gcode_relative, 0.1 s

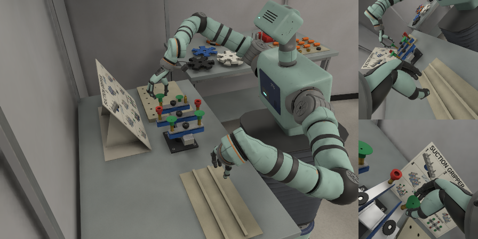R 577 -71 172, -4 1 -100, 98 20 -3, 34, tips 14 13 105, 18 60 105, 3 59 104. L 442 356 139, 1 0 -100, -13 99 0, 36, tips 13 -15 104, 18 -64 105, 3 -63 105. Base. Camera 656 911 750, -13 -80 -58, -98 18 -3

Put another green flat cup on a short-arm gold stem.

T1 G91 G1 X0.0 Y0.0 Z0.0 A0.0 B0.0 C0.0 S19.3
T1 M100 (thumb) 0.0 -1.2 -0.3
T1 M100 (index) 0.1 1.9 0.2
T1 M100 (middle) -0.1 1.1 -0.1
T2 G91 G1 X0.0 Y0.0 Z0.0 A0.0 B0.0 C0.0 S35.9
